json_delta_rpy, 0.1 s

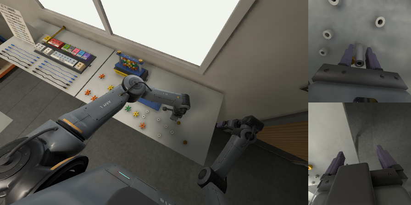R 525 -384 101, 0 0 -100, 0 -100 0, 94. L 453 -23 41, 0 0 -100, 100 1 0, 37. Base. Head 28 69. Camera 209 26 849, 32 17 -93, 46 -89 0

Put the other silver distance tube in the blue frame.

{"left": {"grip": 0.27}}
